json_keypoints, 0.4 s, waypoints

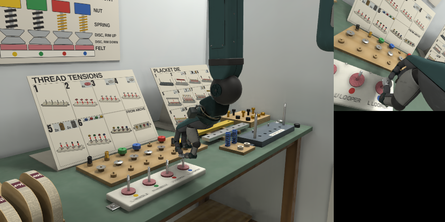R 532 6 46, 3 14 -99, 97 -22 0, 9, tips 18 29 107, 18 63 108, 6 43 68. Camera -17 574 341, 72 -66 -20, -68 -74 0
{"arm": {"points": [528.2, -11.0, 165.0, 517.7, 9.2, 46.3, 546.1, 2.7, 46.2], "thumb": [17.9, 29.1, 106.6], "index": [18.3, 62.9, 108.2], "middle": [6.4, 43.5, 68.1]}}

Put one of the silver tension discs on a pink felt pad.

{"arm": {"points": [528.4, -11.0, 155.3, 518.8, 9.0, 36.6, 545.3, 3.0, 36.5], "thumb": [17.4, 30.0, 106.2], "index": [18.7, 59.7, 106.9], "middle": [6.4, 43.5, 68.8]}}
